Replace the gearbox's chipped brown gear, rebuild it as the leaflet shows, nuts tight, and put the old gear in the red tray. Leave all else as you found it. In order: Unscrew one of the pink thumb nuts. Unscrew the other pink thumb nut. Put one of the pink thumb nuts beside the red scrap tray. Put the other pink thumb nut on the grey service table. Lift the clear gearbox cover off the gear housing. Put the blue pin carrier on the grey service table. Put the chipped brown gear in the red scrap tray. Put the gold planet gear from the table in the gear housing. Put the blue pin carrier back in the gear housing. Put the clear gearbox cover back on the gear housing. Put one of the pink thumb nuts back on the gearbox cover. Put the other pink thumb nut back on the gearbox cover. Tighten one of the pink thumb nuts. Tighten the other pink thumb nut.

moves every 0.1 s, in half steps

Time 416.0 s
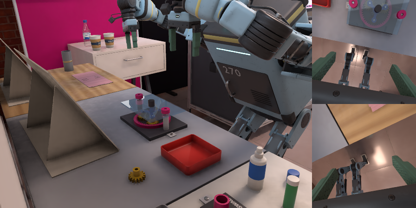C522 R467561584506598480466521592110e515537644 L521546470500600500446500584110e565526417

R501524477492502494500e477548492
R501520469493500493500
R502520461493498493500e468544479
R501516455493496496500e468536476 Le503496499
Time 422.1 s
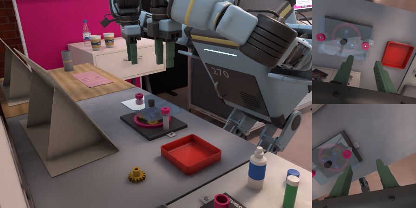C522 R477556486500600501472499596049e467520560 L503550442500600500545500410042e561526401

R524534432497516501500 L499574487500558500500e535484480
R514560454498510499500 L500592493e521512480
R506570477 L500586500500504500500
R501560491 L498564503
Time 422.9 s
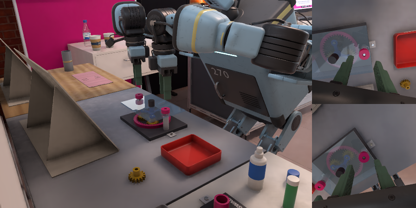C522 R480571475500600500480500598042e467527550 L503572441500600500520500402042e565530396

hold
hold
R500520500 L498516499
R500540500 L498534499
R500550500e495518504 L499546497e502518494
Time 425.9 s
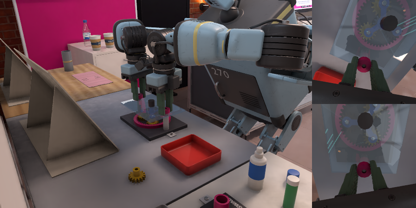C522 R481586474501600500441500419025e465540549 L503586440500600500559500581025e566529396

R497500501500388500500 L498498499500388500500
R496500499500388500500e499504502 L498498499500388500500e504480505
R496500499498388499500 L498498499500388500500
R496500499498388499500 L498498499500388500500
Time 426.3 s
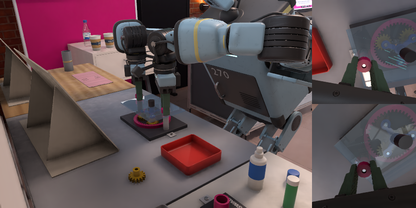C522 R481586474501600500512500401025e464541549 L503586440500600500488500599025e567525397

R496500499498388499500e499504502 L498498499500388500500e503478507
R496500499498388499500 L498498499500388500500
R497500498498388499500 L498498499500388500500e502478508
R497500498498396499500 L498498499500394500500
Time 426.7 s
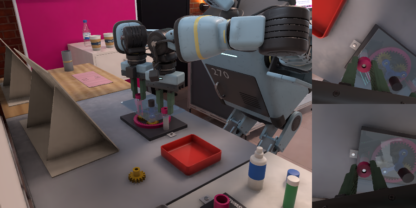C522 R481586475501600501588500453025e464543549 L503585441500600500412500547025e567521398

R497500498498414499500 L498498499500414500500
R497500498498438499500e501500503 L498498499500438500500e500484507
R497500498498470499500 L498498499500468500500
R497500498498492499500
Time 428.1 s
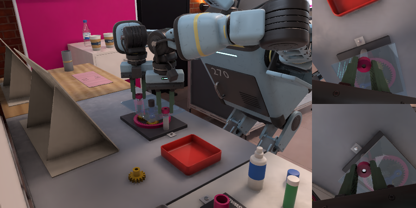C522 R481586475500600501600500500025e464543549 L503585441500600500400500501025e567518399

R498500499500504500514 L498500499500502500515
R499500497498514499509 L498498499500512500509
R499500497498546499500 L500500500500544500500
R500500500500580500500e501488503 L500500500500580500500
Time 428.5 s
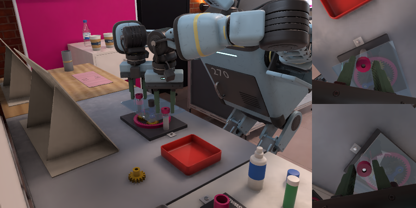C522 R481586475501600500599499484034e464543549 L503585440500600500401500516034e567519399

R500500500500600500500e502468504 L500500500501600498500
R500500500500608500500 L500500500500608500500
R499500502500612500500e501482503 L502502501500612500500e499518494
R500500500501612498500 L503502499498612499500
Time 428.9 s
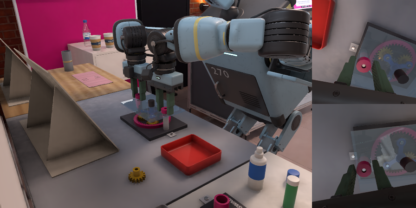C522 R481586474501600500557499418034e465538550 L503585440500600500443500582034e567523397

R500498500500612500500 L500500500500612500500
R500498500500612500500e502488501 L500500500500612500500e499516494
R500500500500612500500 L500500500500612500500
R500500500500612500500e502486501 L500500500500612500500e499512497
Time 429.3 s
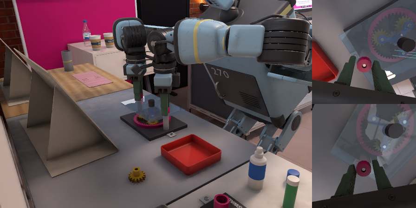C522 R480586474500600499486499401034e465536550 L503585440500600500514500599034e566527396

R500502500501612498500 L500500500500612500500
R500500500501612498500 L500498500500612500500
R500500500500610500500e502486501 L500500500500610500500e497512498
R500502500500608500500 L500502500500608500500
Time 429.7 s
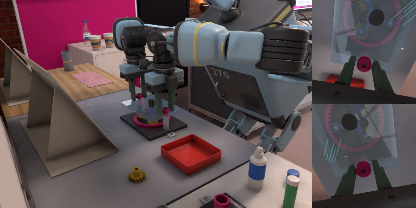C522 R480586474500600499411500455034e465534550 L503585440500600500589500546034e566531395

R500500500500608500500 L500500500499608502500
R500502500501610498500 L500502500500610500500e498512499
R500498500500612500500 L500500500500612500500
R502500501500616500500 L500498500500614500500e498510499
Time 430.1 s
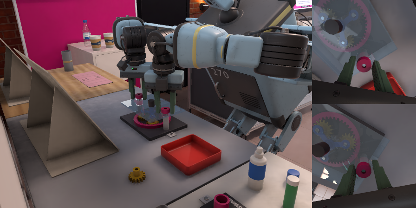C522 R480586475500600500407500536034e465533550 L503585440500600500593500464034e565534395

R500498500500616500500 L500498500499616502500
R500500500500616500500e504484501 L500502500500618500500e497510498
R500500500500612500500 L500502500500612500500
R500500500500592500500 L500500500500592500500
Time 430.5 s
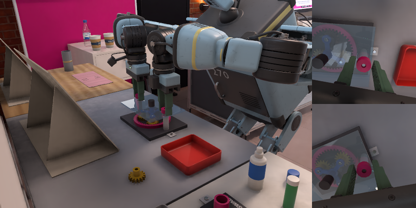C522 R480586475499600500468500595034e466530550 L503585440500600500532500405034e565536395

R500500500500566500480 L500500500500566500480e501504498
R500500500500538500500 L500500500500538500500
R500500500500504500500 L500500500500504500500
R502500501500460500500 L501500498500460500500
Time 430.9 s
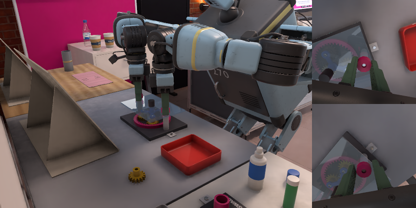C522 R480586475499600500497500600034e466529550 L503585441500600500503500400025e565537395

R500498500500424500500e499506502 L501500498500422500500e500490500
R500500500500402500500 L501500498500400500500
R499500502500390500500e497512501 L501500498500390500500
R499500502500386500500 L501500498500384500500e504486501
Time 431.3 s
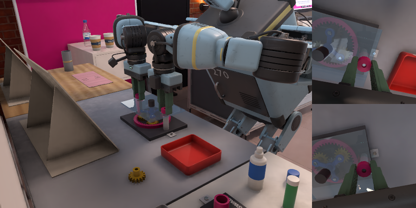C522 R480586475500600499434500575027e466531551 L503585440500600500566500425025e565535395

R499500502500384500500 L501500498500382500500
R497500501500382500500e497512498 L501500498500382500500e503484502
R498498499500382500500 L501500498500382500500
R497498501500384500500 L500500500500384500500
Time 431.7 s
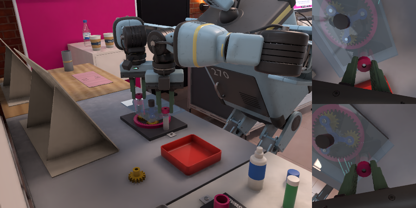C522 R480586474500600499400500496027e465534550 L503585440500600500600500504025e566532395

R497498501500388500500e498508499 L500500500500386500500e503484502
R497498501500388500500 L500500500500388500500
R497500501499388502500 L500500500500388500500
R497500501499386502500e500508500 L500500500500386500500e502482504
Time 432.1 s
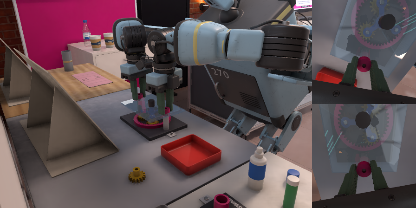C522 R481586474501600500438500421027e465537550 L503585440500600500562500579025e566529396

R500500500500384500500 L500500500500384500500
R500500500500386500500 L499500497500384500500e504480505
R500500500499386502500e499506502 L499500497500386500500
R500500500498386499500 L499500497500386500500
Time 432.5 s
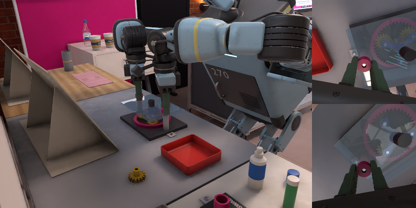C522 R481586474500600500521500402027e465539550 L504585440500600500479500598025e567525397

R500500500498388499500 L498500499500388500500
R500500500500388500500e499506502 L498500499500388500500e501482506
R500500500500388500500 L499500497500388500500
R500500500498394499500 L499500497500394500500e503480507
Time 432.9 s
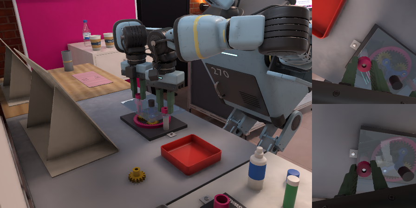C522 R481586475501600500582500443027e464541549 L503585441500600500418500557025e567521398

R500500500498404499500 L499500497500404500500
R500500500500434500500e500500500 L499500497500432500500
R500500500500472500500 L499500497500470500500
hold
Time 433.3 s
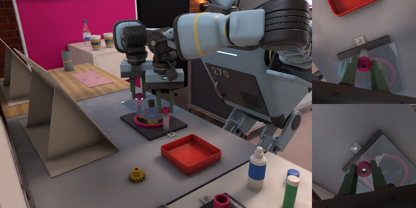C522 R481586475500600500600500499027e464541549 L503585441500600500400500500025e567518399

hold
L500500500500500500500
hold
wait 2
R500500500500502500515 L501500498500504500515
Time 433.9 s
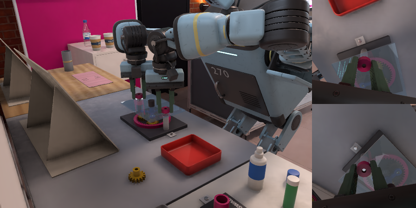C522 R481586475500600500600500499027e464541549 L503585441500600500400500500025e567518399

R500500500500512500508 L499500497500514500509
R500500500500544500500 L499500497500546500500
R500500500500578500500 L500500500500580500500
R500500500500600500500e502492501 L500500500500600500500e499514494
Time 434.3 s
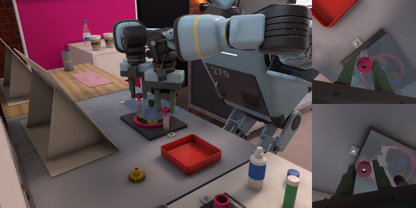C522 R481586475500600500591500458035e464541549 L503585440500600500409500542034e567521398

R500500500500608500500 L500500500500608500500
R500498500500612500500e501490503 L502500501500610500500
R500500500500612500500 L502502501500612500500
R498500499500612500500e502490501 L500500500500612500500e498516496
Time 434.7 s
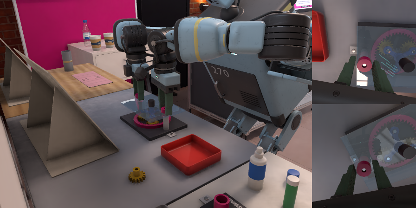C522 R481586474500600500528500404035e465539550 L504585440500600500472500596034e567525396

R500502500501612498500 L500500500500612500500
R500500500500612500500 L500498500500612500500e497514498
R500500500500612500500 L500500500500612500500
R500500500500612500500e501488503 L499500502500612500500e496512499
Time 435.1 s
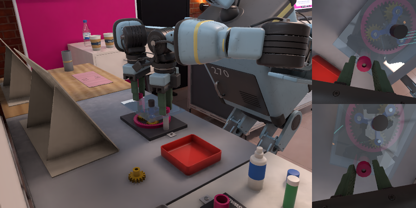C522 R481586474500600499446500416035e465538550 L503585440500600500554500584034e566528396

R500500500500612500500 L498500499500612500500
R500498500500614500500e502488501 L500500500500614500500
R500500500501616498500 L500502500500616500500
R500500500501616498500e502488501 L500500500499616502500e498510499
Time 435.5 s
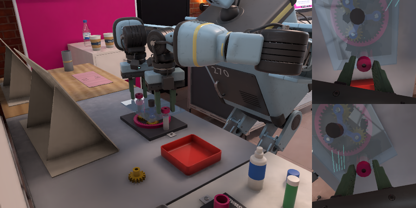C522 R480586474500600500401500487035e465535550 L503585440500600500599500513034e566531395

R500502500500618500500 L500500500499616502500
R500500500500616500500e502486504 L500498500500616500500e498510499
R500498500500614500500 L500500500500614500500
R500500500500614500500 L500500500500614500500e498510499
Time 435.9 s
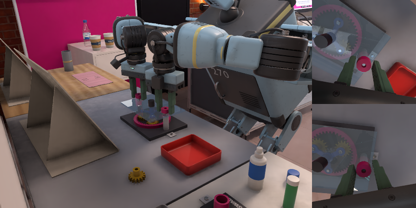C522 R480586475500600500427500569035e465533550 L503585440500600500573500432034e565534395

R500498500500616500500 L500500500500616500500
R500500500500606500500e502486504 L500500500500608500500
R500502500500586500500 L500502500500588500500
R500500500500560500479 L500500500500560500480e500500500
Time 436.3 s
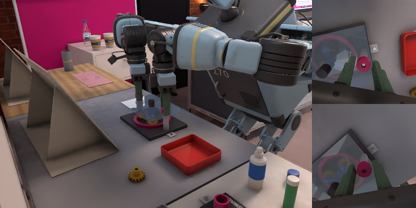C522 R480586475500600500491500600032e466530550 L503585440500600500509500400034e565537395

R500500500500532500500 L500500500500532500500
R500500500500496500500 L500500500500496500500
R500500500500452500500 L501500498500450500500
R500500500500418500500 L501500498500416500500
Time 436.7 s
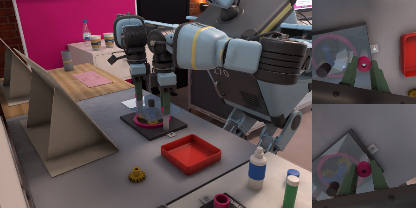C522 R480586475499600500475500597027e466530550 L503585440500600500525500403025e565536395

R500500500500398500500e497510501 L501500498500398500500e503488502
R500498500500390500500 L501500498500390500500
R500498500500386500500 L500500500500384500500e501486503
R500498500500384500500 L500500500500382500500
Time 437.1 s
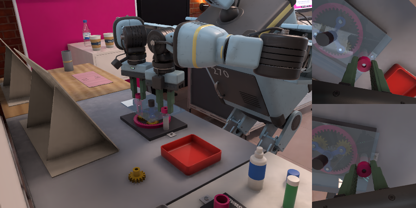C522 R480586475500600500411500546027e465533550 L503585440500600500589500455025e565534395

R500498500500386500500e499508502 L500500500500384500500e502488501
R500498500500386500500 L500502500500388500500
R500498500500388500500 L500502500500388500500e503484502
R500498500500388500500e498508503 L500502500500388500500
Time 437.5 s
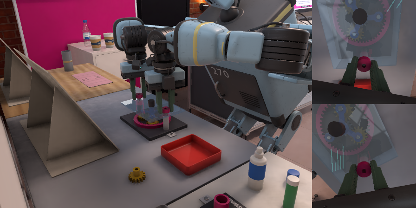C522 R480586474500600499407500462027e465536550 L503585440500600500592500538025e566531395

R499498502500388500500 L500500500500388500500
R497498501500388500500 L500500500500388500500
R497498501500388500500e500506500 L500500500500388500500e499488504
R497498501500388500500 L500500500500388500500
